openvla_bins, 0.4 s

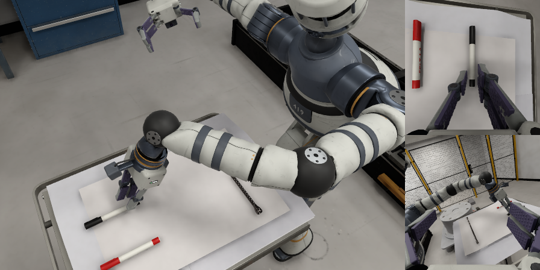R -72 -242 852, 24 76 -60, -93 36 10, 120. L -165 142 788, -39 67 63, -50 -73 46, 19. Camera 1512, -1 -67 -74

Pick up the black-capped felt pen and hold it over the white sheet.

128 128 128 128 128 128 255 126 132 133 128 128 128 41
